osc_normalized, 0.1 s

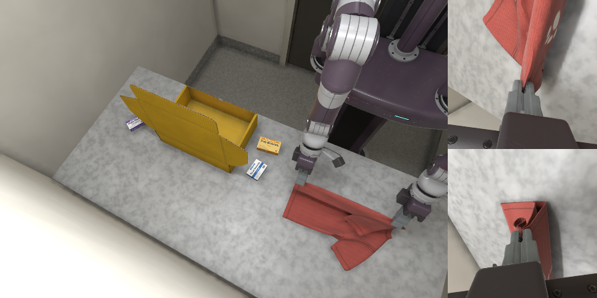R 418 -117 112, 47 10 -88, -88 1 -47, 3. L 413 188 114, 48 0 -88, -88 -1 -48, 4. Base. Camera 761 -132 1047, -32 -26 -91, -47 88 -8

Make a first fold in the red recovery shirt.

[-0.051, 0.001, -0.050, 0.007, 0.004, 0.000, 0.97, -0.051, -0.002, -0.050, -0.003, 0.007, 0.000, 1.00, 0.000, 0.000, 0.000]
